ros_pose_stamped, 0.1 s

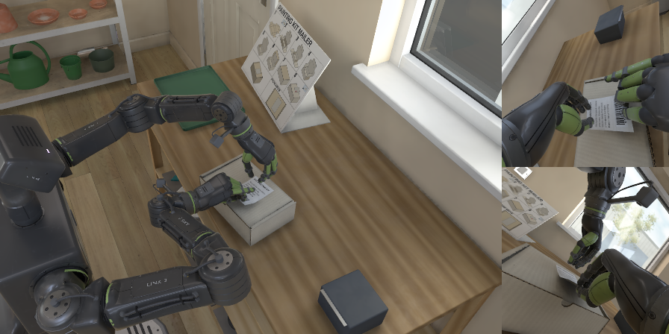R 514 -26 911, 74 -3 -67, 67 4 74, 0, tips 16 28 123, 21 39 121, 4 42 123, -12 47 121, -28 90 109. L 585 -1 921, -3 4 -100, -64 77 5, 15, tips 15 -32 124, 21 -62 126, 4 -62 125, -13 -63 122, -28 -65 109. Base. Camera 138 -763 1843, 34 62 -71, 88 -47 2
right_pose: {position: {x: 0.5142, y: -0.0262, z: 0.9113}, orientation: {x: 0.636, y: 0.656, z: 0.271, w: 0.302}}
right_gripper: {position: 0.0000}
right_thumb: {thumb_x: 0.0158, thumb_y: 0.0277, thumb_z: 0.1226}
right_index: {index_x: 0.0205, index_y: 0.0394, index_z: 0.1212}
right_middle: {middle_x: 0.0045, middle_y: 0.0418, middle_z: 0.1226}
right_ring: {ring_x: -0.0123, ring_y: 0.0472, ring_z: 0.1215}
right_little: {little_x: -0.0278, little_y: 0.0903, little_z: 0.1089}
left_pose: {position: {x: 0.5847, y: -0.0008, z: 0.9213}, orientation: {x: 0.341, y: -0.940, z: -0.026, w: 0.008}}
left_gripper: {position: 0.0154}
left_thumb: {thumb_x: 0.0149, thumb_y: -0.0316, thumb_z: 0.1242}
left_index: {index_x: 0.0208, index_y: -0.0616, index_z: 0.1255}
left_middle: {middle_x: 0.0039, middle_y: -0.0624, middle_z: 0.1250}
left_ring: {ring_x: -0.0127, ring_y: -0.0629, ring_z: 0.1218}
left_little: {little_x: -0.0277, little_y: -0.0646, little_z: 0.1094}
base: {forward: 0.0000, left: 0.0000, turn_left: 0.000}

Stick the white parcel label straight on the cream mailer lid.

right_pose: {position: {x: 0.5142, y: -0.0261, z: 0.9113}, orientation: {x: 0.637, y: 0.656, z: 0.271, w: 0.302}}
right_thumb: {thumb_x: 0.0156, thumb_y: 0.0310, thumb_z: 0.1218}
right_index: {index_x: 0.0197, index_y: 0.0363, index_z: 0.1195}
right_middle: {middle_x: 0.0046, middle_y: 0.0409, middle_z: 0.1221}
right_ring: {ring_x: -0.0123, ring_y: 0.0477, ring_z: 0.1214}
right_little: {little_x: -0.0274, little_y: 0.0904, little_z: 0.1089}
left_pose: {position: {x: 0.5849, y: -0.0008, z: 0.9219}, orientation: {x: 0.341, y: -0.940, z: -0.026, w: 0.008}}
left_gripper: {position: 0.0153}
left_thumb: {thumb_x: 0.0146, thumb_y: -0.0317, thumb_z: 0.1241}
left_index: {index_x: 0.0208, index_y: -0.0618, index_z: 0.1256}
left_middle: {middle_x: 0.0039, middle_y: -0.0625, middle_z: 0.1249}
left_ring: {ring_x: -0.0127, ring_y: -0.0628, ring_z: 0.1219}
left_little: {little_x: -0.0278, little_y: -0.0645, little_z: 0.1094}
